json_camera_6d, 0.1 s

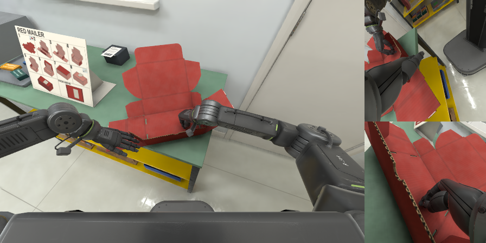R 12 23 612, 0 58 82, -66 -61 43, 0, tips 11 43 101, 18 37 103, 3 41 104, -10 42 102, -24 44 92. L -255 108 513, -21 59 78, -97 -6 -22, 24, tips 46 -87 62, 23 -121 81, 4 -126 89, -15 -122 82, -32 -102 73. Base. Head 0 54. Camera 1284, 0 -58 -81
{"right": {"position": [0.012, 0.023, 0.612], "rotation": [-0.751, 0.539, -0.382, -0.661, -0.615, 0.431], "gripper": 0.000, "thumb": [0.011, 0.043, 0.101], "index": [0.018, 0.037, 0.103], "middle": [0.003, 0.041, 0.104], "ring": [-0.010, 0.042, 0.102], "little": [-0.024, 0.044, 0.092]}, "left": {"position": [-0.255, 0.108, 0.513], "rotation": [0.083, 0.809, -0.582, -0.974, -0.059, -0.220], "gripper": 0.024, "thumb": [0.046, -0.087, 0.062], "index": [0.023, -0.121, 0.081], "middle": [0.004, -0.126, 0.089], "ring": [-0.015, -0.122, 0.082], "little": [-0.032, -0.102, 0.073]}, "base": [0.000, 0.000, 0.000], "head": [-0.001, 0.949]}

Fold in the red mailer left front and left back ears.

{"right": {"position": [0.012, 0.029, 0.619], "rotation": [-0.751, 0.537, -0.386, -0.661, -0.610, 0.437], "gripper": 0.000, "thumb": [0.018, 0.069, 0.083], "index": [0.016, 0.022, 0.094], "middle": [0.004, 0.032, 0.099], "ring": [-0.010, 0.042, 0.102], "little": [-0.023, 0.044, 0.092]}, "left": {"position": [-0.255, 0.080, 0.515], "rotation": [0.093, 0.809, -0.581, -0.968, -0.063, -0.243], "gripper": 0.023, "thumb": [0.046, -0.087, 0.062], "index": [0.023, -0.121, 0.081], "middle": [0.004, -0.127, 0.087], "ring": [-0.015, -0.122, 0.082], "little": [-0.033, -0.103, 0.072]}, "base": [0.000, 0.000, 0.000], "head": [-0.003, 0.948]}
